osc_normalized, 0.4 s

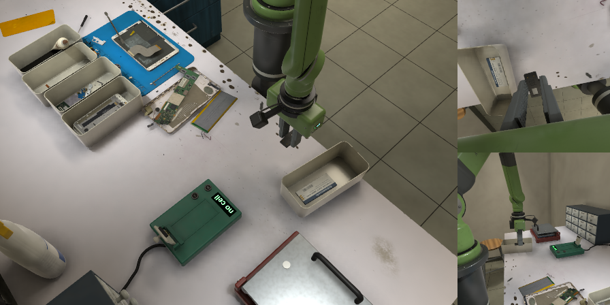R 198 239 832, -3 0 -100, 1 -100 0, 22. Camera 590 506 1533, -33 -40 -85, -75 66 -2

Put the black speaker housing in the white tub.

[-0.118, 0.263, 0.049, 0.004, 0.076, -0.106, 0.68]
